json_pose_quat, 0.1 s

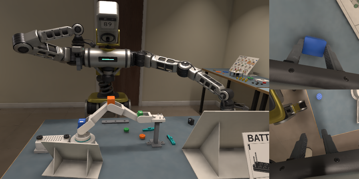R 208 -161 327, 0 0 -100, 100 -6 0, 35. L 479 653 31, 21 15 -97, 60 -80 0, 47. Base. Camera 1268 3 513, -95 14 -28, 14 99 4
{"right": {"position": [0.208, -0.161, 0.327], "rotation": [0.002, 0.729, 0.685, 0.000], "gripper": 0.035}, "left": {"position": [0.479, 0.653, 0.031], "rotation": [0.040, -0.941, -0.313, -0.123], "gripper": 0.047}, "base": [0.000, 0.000, 0.000]}

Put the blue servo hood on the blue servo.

{"left": {"position": [0.477, 0.644, 0.051], "gripper": 0.037}}
